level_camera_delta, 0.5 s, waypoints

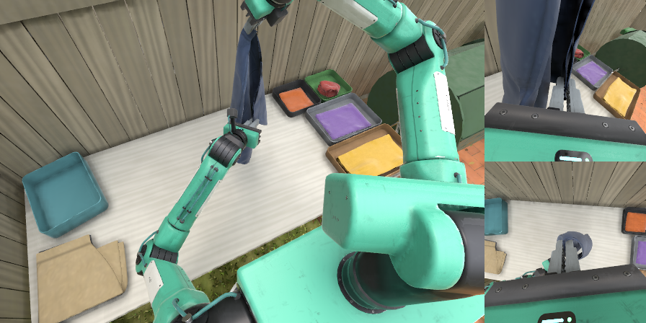R 28 367 627, -37 84 41, 75 0 66, 3. L 54 676 584, 44 34 83, 90 -11 -43, 6. Base. Camera 1067, 2 85 53, 100 -2 0

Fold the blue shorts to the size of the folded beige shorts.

R504493510498512497499 L477491501495505507496 B500500500
